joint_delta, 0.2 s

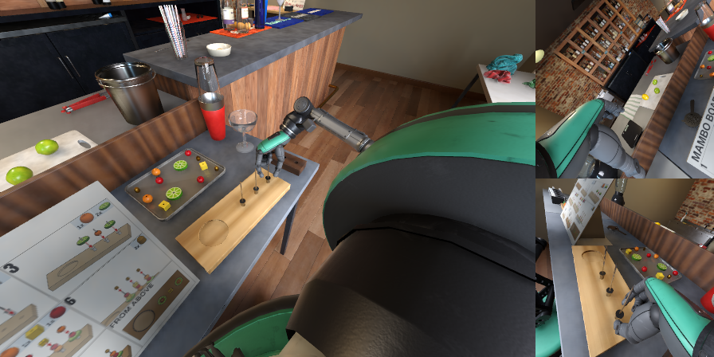R joints 5 58 2 90 102 -86 -49, 384 -359 60, -27 25 -93, 58 81 5, 16, tips 15 25 124, 16 69 125, 6 43 74, -10 40 66, -22 39 59. L joints 84 121 -39 123 115 -67 -7, 320 422 454, 35 10 -93, -91 28 -31, 96, tips 15 12 123, 21 -106 124, 4 -106 125, -13 -107 122, -28 -104 102. Torso joints 332. Base. Head -43 46. Camera 79 -55 508, 48 -47 -74, -68 -73 3

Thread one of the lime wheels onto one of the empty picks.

R508533518527531484538501t500501500i500500500m500500500r500500500l500500500 L500501498501500501500500 B500500500
